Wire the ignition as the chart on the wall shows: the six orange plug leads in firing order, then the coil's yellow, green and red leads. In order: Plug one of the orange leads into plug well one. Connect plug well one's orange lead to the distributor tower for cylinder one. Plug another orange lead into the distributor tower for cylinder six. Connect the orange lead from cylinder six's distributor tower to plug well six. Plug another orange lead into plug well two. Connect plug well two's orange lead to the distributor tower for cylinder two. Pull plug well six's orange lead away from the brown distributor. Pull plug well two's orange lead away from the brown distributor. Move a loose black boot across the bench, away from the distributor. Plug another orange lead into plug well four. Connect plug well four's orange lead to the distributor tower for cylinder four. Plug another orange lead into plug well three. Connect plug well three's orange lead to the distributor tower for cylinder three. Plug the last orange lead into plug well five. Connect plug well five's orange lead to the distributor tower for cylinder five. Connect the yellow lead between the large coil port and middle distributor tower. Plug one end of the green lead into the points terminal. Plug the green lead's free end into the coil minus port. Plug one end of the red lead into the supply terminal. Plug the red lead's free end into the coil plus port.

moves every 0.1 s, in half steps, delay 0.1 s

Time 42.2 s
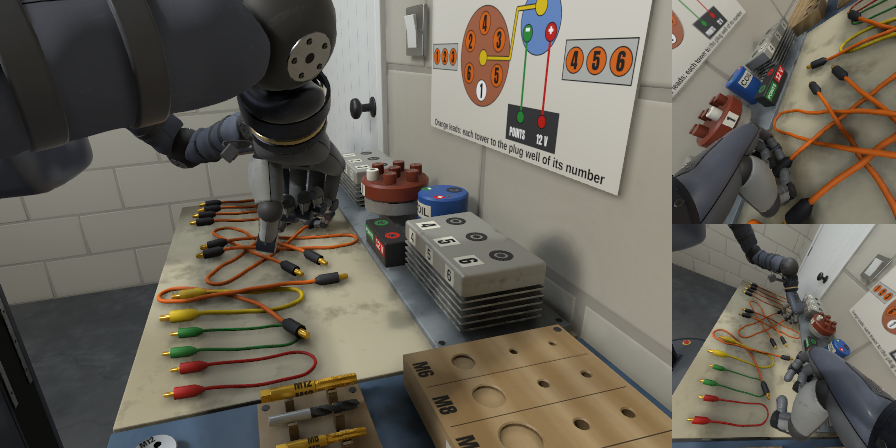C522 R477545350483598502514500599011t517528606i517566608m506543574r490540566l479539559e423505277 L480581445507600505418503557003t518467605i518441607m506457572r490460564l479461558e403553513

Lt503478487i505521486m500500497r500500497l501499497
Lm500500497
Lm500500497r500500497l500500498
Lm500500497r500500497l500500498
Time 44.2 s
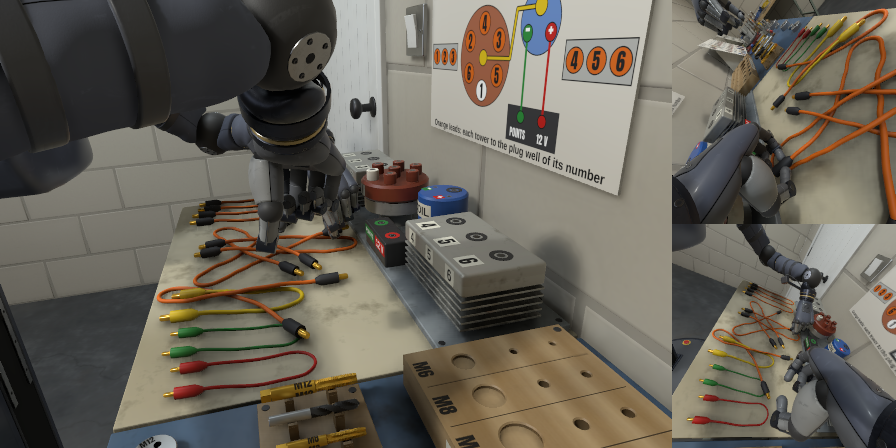C522 R477546350483598502514500599011t517528606i517566608m506543574r490540566l479539559e423505277 L490579429515599503483500599003t519466606i518442608m506455562r490458556l478458551e424544505

L503516497500506500500
L500510500500502500500
Lt502477486i505523485r500499500
hold
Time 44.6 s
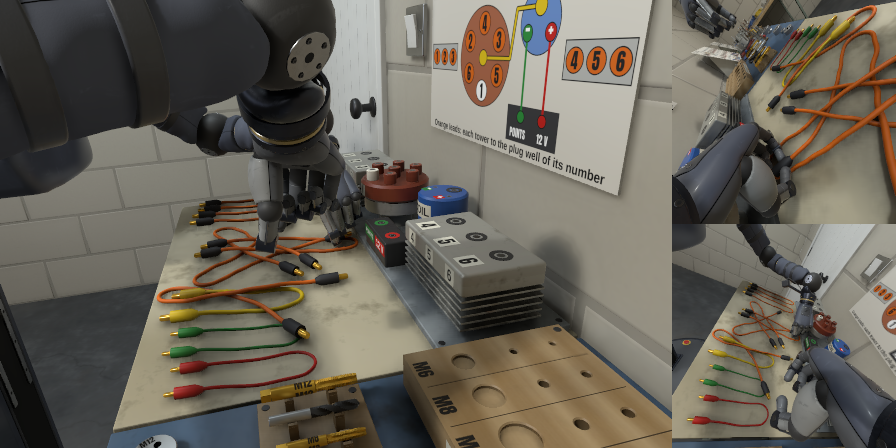C522 R477545350483598502514500599011t517528606i517566608m506543574r490540566l479539559e423504277 L490581428516599502488500599003t519466606i518441608m506455562r490458556l478458551e425544503

hold
L500502500t502480488i504520486m500500501
Lt501490494i502509493m500501505r500501504l501501503
Lt499503499i499495498m500503508l501503505
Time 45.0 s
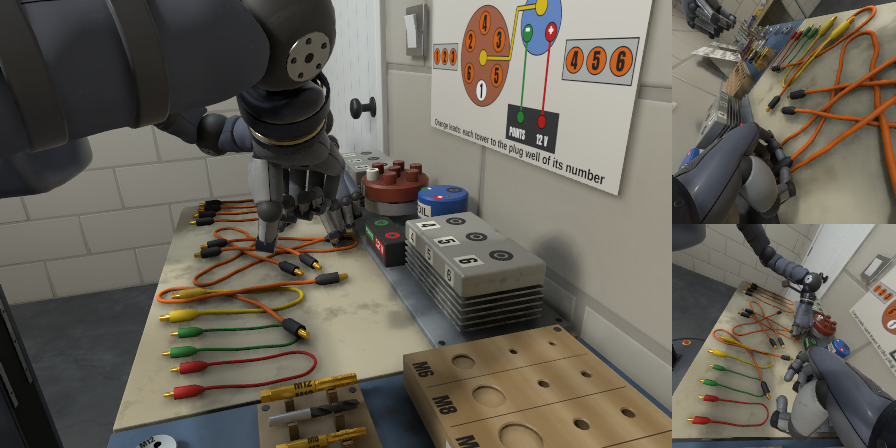C522 R477545350483598503514500599011t517528606i517566608m506543574r490540566l479539559e423505277 L490581428516599502488500599003t518466606i519442608m506455564r490458557l478459552e425544503

Lt499508501i498490499m500501507r500502508l500501504
Lt499509502i498490500m500500506l500501502
Lt499508501i499494501m500499505r500501505l500500502
Lt500506501i500499501r500500502
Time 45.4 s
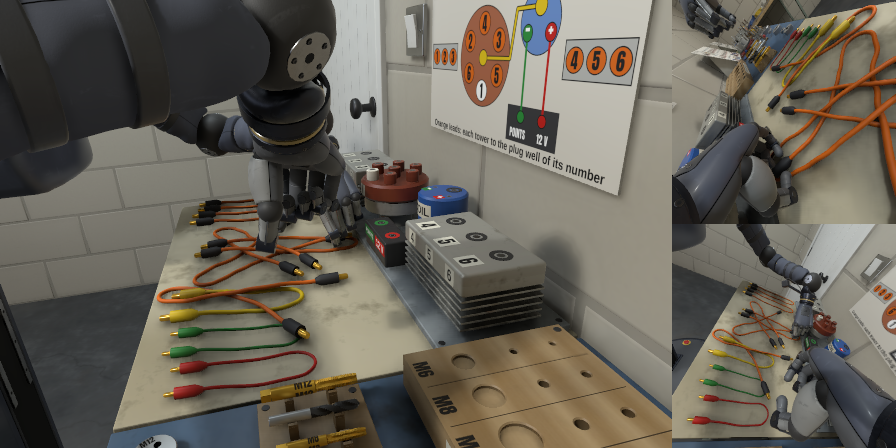C522 R477545350483598503514500599011t517528606i517566608m506543574r490540566l479539559e423505277 L490581428516599502488500599015t517474606i517431607m506457573r490460565l478461557e425544503

Lt500504501l500500502
Li500501500
Ll501500502
L500490502
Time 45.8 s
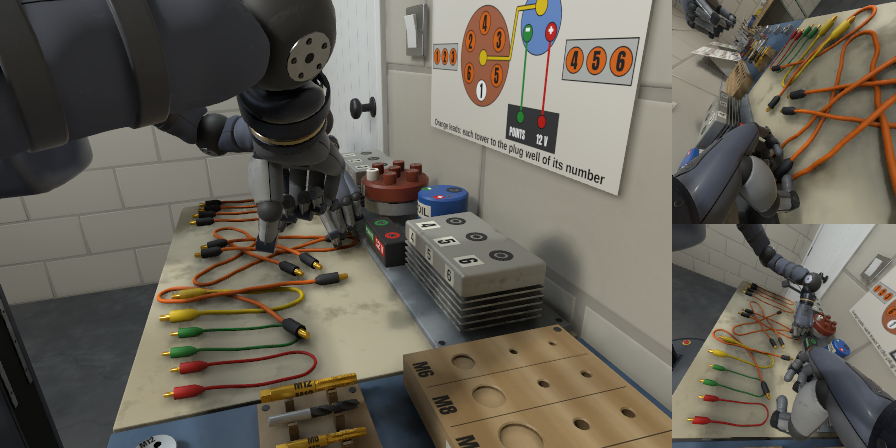C522 R477545350483598503514500599011t517528606i517566608m506543574r490540566l479539559e423505277 L490581428516599502488500599017t517476606i517432608m506456575r490460566l478461559e425544503

L500472500t499501501
L500450500t500499500
L500432500t500497499
L500440500
